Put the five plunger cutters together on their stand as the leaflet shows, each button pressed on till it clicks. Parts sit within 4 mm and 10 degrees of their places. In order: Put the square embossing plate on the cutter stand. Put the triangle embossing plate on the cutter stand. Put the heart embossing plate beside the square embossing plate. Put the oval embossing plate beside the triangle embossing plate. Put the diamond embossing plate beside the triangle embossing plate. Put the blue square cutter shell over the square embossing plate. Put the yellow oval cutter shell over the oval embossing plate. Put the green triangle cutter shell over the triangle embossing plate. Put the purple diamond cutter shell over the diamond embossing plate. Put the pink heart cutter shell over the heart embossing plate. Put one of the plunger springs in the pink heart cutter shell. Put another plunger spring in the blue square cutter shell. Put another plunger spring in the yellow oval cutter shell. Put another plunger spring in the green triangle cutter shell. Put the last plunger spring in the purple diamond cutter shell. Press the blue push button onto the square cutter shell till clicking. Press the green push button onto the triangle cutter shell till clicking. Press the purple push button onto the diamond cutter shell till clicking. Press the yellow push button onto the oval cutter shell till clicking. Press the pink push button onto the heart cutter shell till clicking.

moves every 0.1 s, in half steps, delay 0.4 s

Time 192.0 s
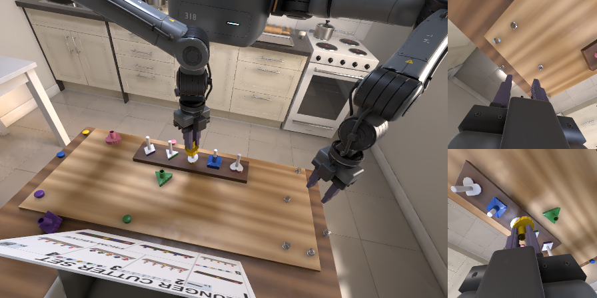C543 R491613380500600499426500433017e426511378 L580611336500600500449500586042e626509384

R499508504500502500500
hold
hold
hold
R501510498500498500500
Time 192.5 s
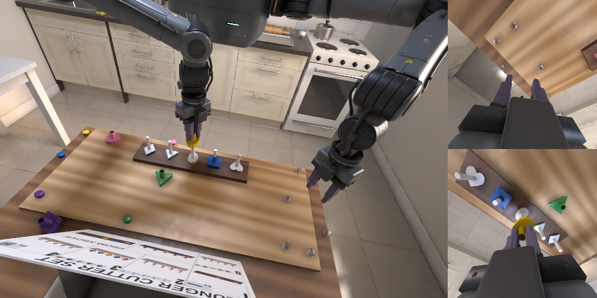C543 R491614385500600500424500435017e426512378 L581611336500600500449500586042e626509384

R503522497499496498500
R504530499
R500532500
R500538500
R500542500
R500544500
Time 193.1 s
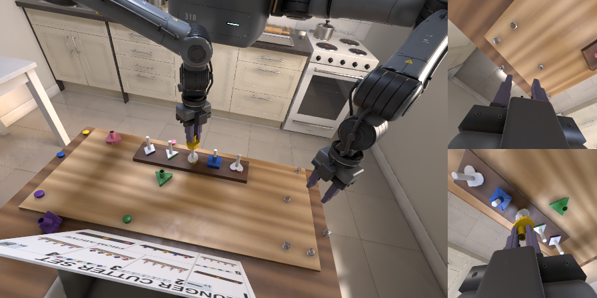C543 R492616385500600500425500434017e427514378 L581611336500600500449500586042e626509384

R500542500
R500538500e508518500
R500530500
R500520500
R500512500
